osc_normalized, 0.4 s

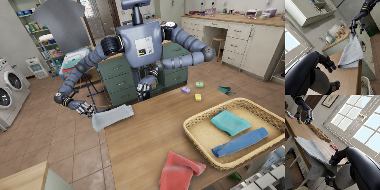R 312 -480 48, 43 41 -81, 57 57 59, 34, tips 15 24 124, 24 72 125, 7 74 125, -10 40 66, -21 39 60. L 339 -138 74, 24 -41 -88, -44 76 -48, 30, tips 15 -24 124, 23 -70 125, 7 -69 125, -10 -40 66, -21 -39 60. Base. Camera 1017 -300 584, -78 19 -59, 34 93 -15

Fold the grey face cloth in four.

[0.000, 0.000, 0.000, 0.000, 0.000, 0.000, 0.36, 0.000, 0.000, 0.000, -0.003, -0.007, -0.003, -0.005, -0.017, 0.000, 0.000, 0.000, 0.000, 0.000, 0.000, 0.000, 0.000, 0.000, 0.000, 0.000, 0.000, 0.000, 0.37, 0.000, 0.000, 0.000, 0.000, 0.000, 0.000, 0.000, 0.000, 0.000, 0.000, 0.000, 0.000, 0.000, 0.000, 0.000, 0.000, 0.000, 0.000]
